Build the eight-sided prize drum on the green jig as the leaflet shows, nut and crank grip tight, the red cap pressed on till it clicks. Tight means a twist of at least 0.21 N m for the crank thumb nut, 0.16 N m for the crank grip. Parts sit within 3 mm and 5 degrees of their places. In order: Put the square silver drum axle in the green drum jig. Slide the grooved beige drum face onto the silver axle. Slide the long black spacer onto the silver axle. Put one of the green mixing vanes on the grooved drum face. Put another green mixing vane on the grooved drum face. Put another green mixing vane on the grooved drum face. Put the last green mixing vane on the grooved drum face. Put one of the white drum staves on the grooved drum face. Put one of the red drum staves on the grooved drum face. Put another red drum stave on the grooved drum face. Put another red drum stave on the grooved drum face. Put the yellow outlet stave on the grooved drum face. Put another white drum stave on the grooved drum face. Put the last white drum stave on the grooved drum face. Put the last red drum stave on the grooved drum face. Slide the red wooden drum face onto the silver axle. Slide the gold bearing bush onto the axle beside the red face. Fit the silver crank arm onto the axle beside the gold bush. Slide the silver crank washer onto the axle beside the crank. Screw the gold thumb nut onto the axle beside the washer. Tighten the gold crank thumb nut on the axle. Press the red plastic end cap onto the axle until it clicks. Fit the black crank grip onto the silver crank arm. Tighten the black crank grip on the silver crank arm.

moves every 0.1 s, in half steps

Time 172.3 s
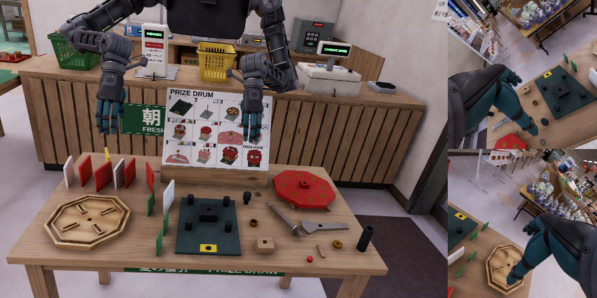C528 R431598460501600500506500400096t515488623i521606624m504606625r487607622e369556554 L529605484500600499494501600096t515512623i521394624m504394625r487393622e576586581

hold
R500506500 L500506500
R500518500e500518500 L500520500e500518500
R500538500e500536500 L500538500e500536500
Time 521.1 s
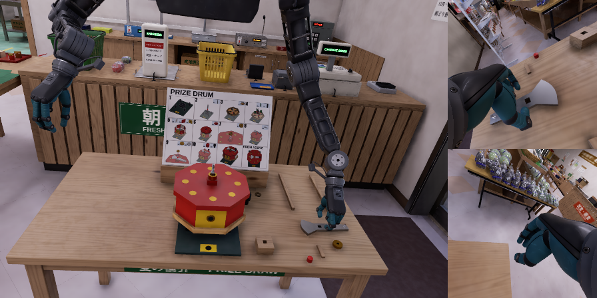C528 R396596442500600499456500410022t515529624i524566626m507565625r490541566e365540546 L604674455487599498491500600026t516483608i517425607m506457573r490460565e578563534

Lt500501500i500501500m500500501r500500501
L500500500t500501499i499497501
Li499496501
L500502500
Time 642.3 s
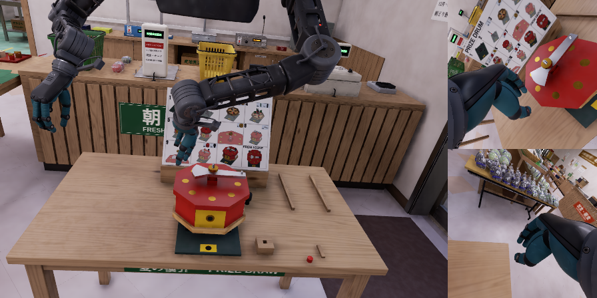C528 R396595442500600499456500410022t515529624i524566626m507565625r490541566e365540546 L480616443474596486493484402031t515477624i524430625m506430625r490460566e564539457

L486526413514400520500e526548550
L510534404516394516500e529546554
L536544398519390516500e533544559
L566556400521388512500e534542564
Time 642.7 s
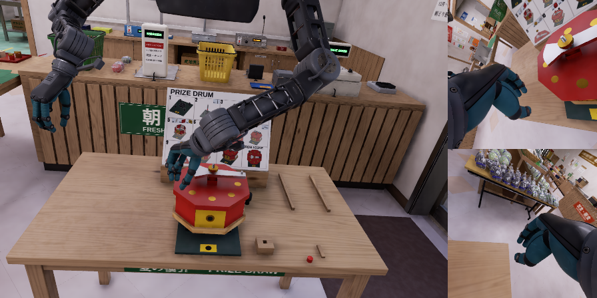C528 R396595442501600499456500410022t515529624i524566626m507565625r490541566e365540546 L484623423477595479563498422031t515477624i524430625m506430625r490460566e569548467

L595566405524388510500e533538566
L621576416525388508500e533534566
L648584429525390505500e535530567
L668588448524394503500e534526569
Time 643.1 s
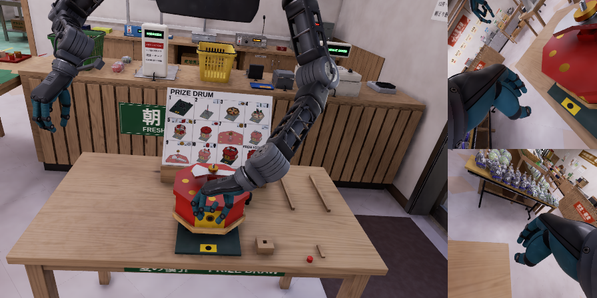C528 R396595442501600499456500410022t515529624i524566626m507565625r490541566e365540546 L509638407487598483599511489031t515477624i524430625m506430625r490460566e575555480

L680588466522398502500e532522568
L686586487521404500500e531518565
L689580507517412498500e529514561
L682572521515420497500e528510556
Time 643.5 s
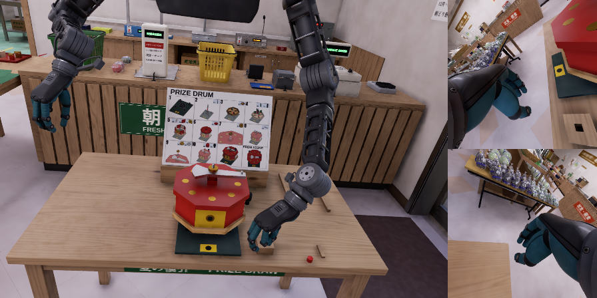C528 R396596442501600499456500410022t515529624i524566626m507565625r490541566e365540546 L542653406494599491588510546031t515477624i524430625m506430625r490460566e581559492

L668562534514428496500e523506551
L651552540512436495500e520504544
L632542540508446495500
L606532537506458494500
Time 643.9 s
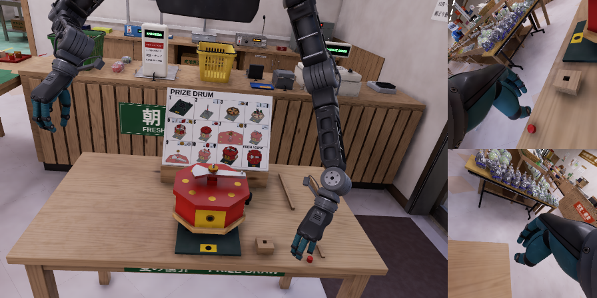C528 R396595442501600499456500410022t515529624i524566626m507565625r490541566e365540546 L576665414498600498556503583031t515477624i524430625m506430625r490460566e585560501

L578522529505470496500
L549514519504482498500
L523506509501490498500
hold
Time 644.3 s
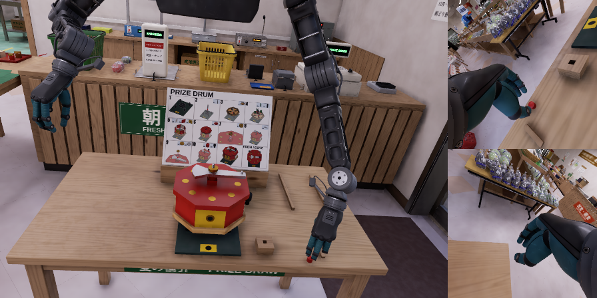C528 R396595442501600499456500410022t515529624i524566626m507565625r490541566e365540546 L585667418500600500545500589031t515477624i524430625m506430625r490460566e587559504

hold
hold
L503510499
L502522501
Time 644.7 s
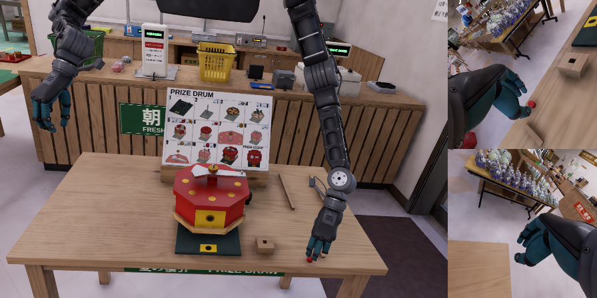C528 R396596442501600499456500410022t515529624i524566626m507565625r490541566e365540546 L585669418500600500545500589031t515477624i524430625m506430625r490460566e586559504

L498534499
L498538499
L501534498
L500526500
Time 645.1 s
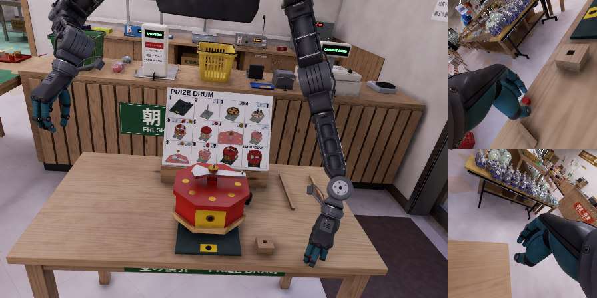C528 R396595442500600499456500410022t515529624i524566626m507565625r490541566e365540546 L585675418500600499545501589031t515477624i524430625m506430625r490460566e579561495

L498514499
L497506501
hold
Lt500496500i500504500m500504500
hold
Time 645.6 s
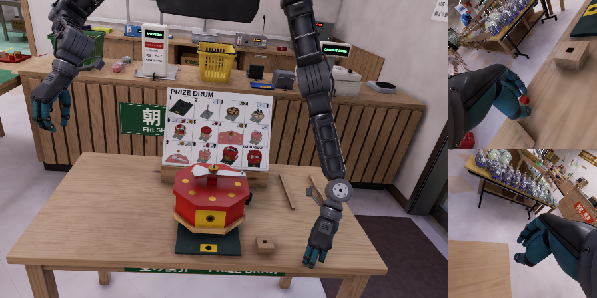C528 R396595442500600499456500410022t515529624i524566626m507565625r490541566e365540546 L585677418500600499545500589030t515476624i524431625m506431625r490460566e576560491

Li500505500m500505500
Lt500497500i500505500m500505500
Li500505500m500504500
Lt500497500i500505500m500505500
